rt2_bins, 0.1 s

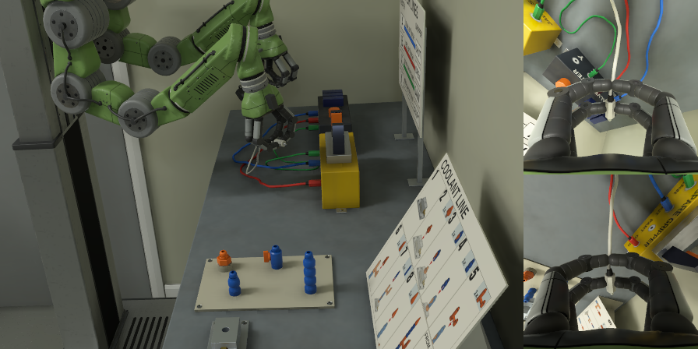R 520 -282 1030, 24 4 -97, 74 63 21, 0, tips 18 -8 130, 18 4 130, -18 11 129, -18 -12 129. L 521 145 1030, 23 -4 -97, -74 64 -20, 0, tips 18 7 130, 18 -6 130, -18 -12 129, -18 12 129. Base. Camera 611 -1716 1649, -8 90 -43, 100 5 -8

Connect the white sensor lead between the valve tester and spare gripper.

0 127 140 119 124 133 147 255 128 128 128 128 128 128 128 128 128 128 128 128 127 119 119 132 133 109 255 128 128 128 128 128 128 128 128 128 128 128 128 128 128 128
